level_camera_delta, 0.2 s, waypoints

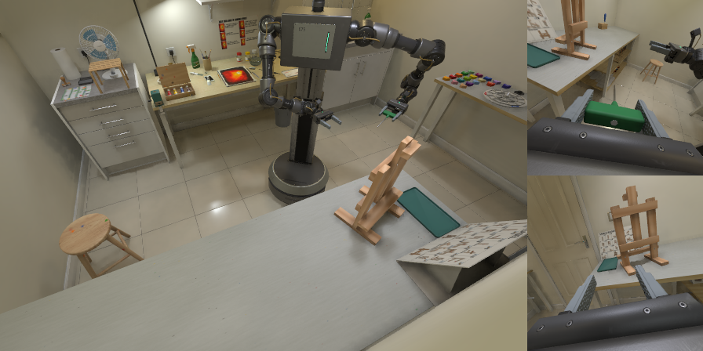R 380 779 1126, 51 0 -86, -86 0 -51, 70. L 726 808 1241, -71 34 -61, -65 0 76, 75. Base. Camera 975, -1 73 69, 100 2 0

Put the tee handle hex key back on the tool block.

R500500500 L499500500500500500490 B500500438
